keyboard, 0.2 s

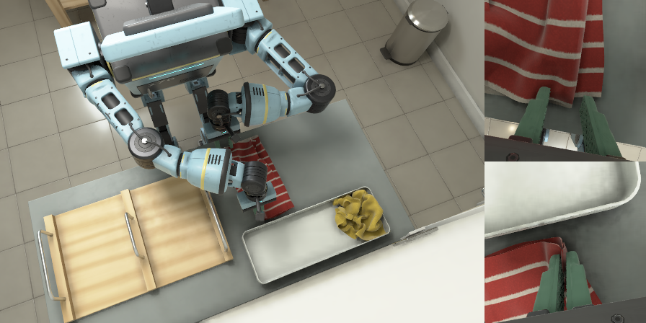R 99 1170 267, 13 96 -24, -94 4 -35, 5. L -15 1171 495, 9 97 -23, -94 0 -35, 33. Base. Camera 1205, 4 94 35, 100 -4 0

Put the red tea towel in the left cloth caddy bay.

R> x1 L> f10
